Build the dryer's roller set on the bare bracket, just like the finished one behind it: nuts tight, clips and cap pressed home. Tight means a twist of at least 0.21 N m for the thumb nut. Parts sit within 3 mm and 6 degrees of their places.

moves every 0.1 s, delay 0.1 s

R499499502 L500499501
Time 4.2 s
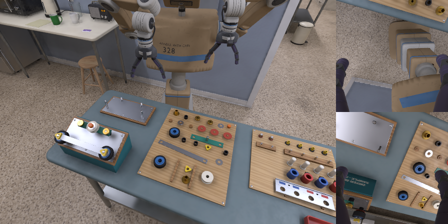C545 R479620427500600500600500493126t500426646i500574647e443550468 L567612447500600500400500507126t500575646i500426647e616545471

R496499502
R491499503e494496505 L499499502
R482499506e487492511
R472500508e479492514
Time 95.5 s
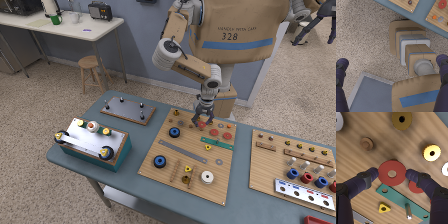C545 R546676404500600500596500528038t500472646i500527647e499580406 L646577423500600500401500489126t500575646i500426647e690510456

R478477507500503501500
R473479509500505501500
R468483511500507500500
R464487512501508500500
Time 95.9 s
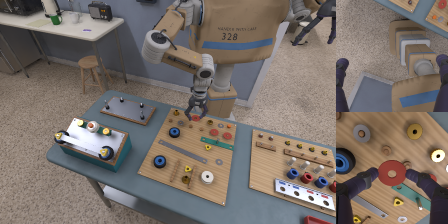C545 R534668407500600499598500520038t500472646i500527647e487575410 L646577423500600500401500489126t500575646i500426647e690510456

R463490512501507500500
R463491512500507500500
R462492512500508501500
R462493512501507501500
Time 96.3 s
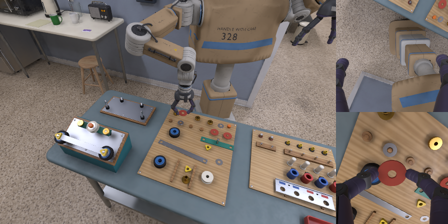C545 R517664412500600499600500509038t500472646i500527647e471572420 L646577423500600500401500489126t500575646i500426647e690510456

R462494512501507500500
R463496512500507500500
R462496512500507501500
R461496512500507501500
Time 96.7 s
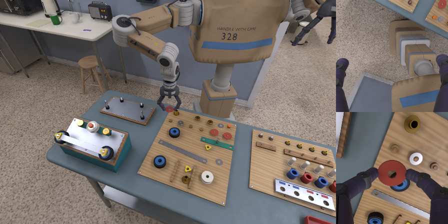C545 R498662418500600500600500497038t500472646i500527647e457571437 L646577423500600500401500489126t500575646i500426647e690510456

R462496511500508500500
R462497512500508500500
R463497512500507501500
R463497512500507501500
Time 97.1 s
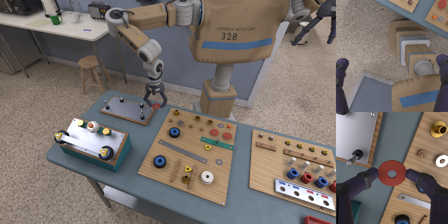C545 R481661423500600500599500485038t500473646i500527647e449570456 L646577423500600500401500489126t500575646i500426647e690510456

R463498511500507501500
R463499511500507501500
R462500512500508501500e497503530
R462500512500508501500
